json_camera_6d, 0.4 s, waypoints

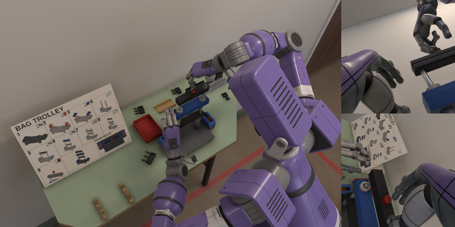R 112 -111 1189, -1 46 89, -98 -16 8, 28, tips 15 25 124, 24 68 125, 6 68 125, -10 41 66. L -9 9 1213, -26 -77 58, -2 61 79, 42, tips 14 -18 124, 24 -75 126, 6 -75 125, -10 -40 66. Base. Camera 1223, 3 -61 -79
{"right": {"position": [0.112, -0.111, 1.189], "rotation": [-0.181, 0.872, -0.455, -0.984, -0.164, 0.075], "gripper": 0.028, "thumb": [0.015, 0.025, 0.124], "index": [0.024, 0.068, 0.125], "middle": [0.006, 0.068, 0.125], "ring": [-0.010, 0.041, 0.066]}, "left": {"position": [-0.009, 0.009, 1.213], "rotation": [0.966, -0.196, 0.171, -0.018, 0.607, 0.794], "gripper": 0.042, "thumb": [0.014, -0.018, 0.124], "index": [0.024, -0.075, 0.126], "middle": [0.006, -0.075, 0.125], "ring": [-0.010, -0.040, 0.066]}, "base": [0.000, 0.000, 0.000]}

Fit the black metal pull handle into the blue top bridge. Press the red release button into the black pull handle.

{"right": {"position": [0.149, -0.159, 1.168], "rotation": [-0.182, 0.872, -0.454, -0.983, -0.166, 0.075], "gripper": 0.028, "thumb": [0.015, 0.026, 0.124], "index": [0.024, 0.068, 0.125], "middle": [0.006, 0.069, 0.125], "ring": [-0.010, 0.041, 0.065]}, "left": {"position": [-0.046, 0.027, 1.192], "rotation": [0.965, -0.196, 0.172, -0.019, 0.606, 0.795], "gripper": 0.042, "thumb": [0.015, -0.018, 0.124], "index": [0.024, -0.076, 0.126], "middle": [0.006, -0.076, 0.126], "ring": [-0.010, -0.040, 0.066]}, "base": [0.000, 0.000, 0.000]}
